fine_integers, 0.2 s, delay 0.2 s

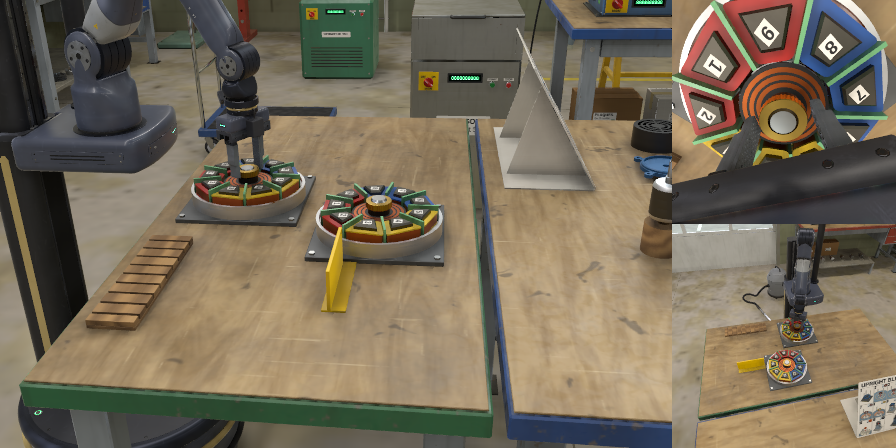R 408 -117 76, 0 -1 -100, 52 85 0, 57. Base. Camera 813 -1547 641, -14 89 -43, 99 14 -3
40783,-11673,7581,8510,30197,-64,5711,0,0,0

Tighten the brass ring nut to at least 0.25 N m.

40760,-11695,7572,17829,25829,0,4111,-11,-12,0
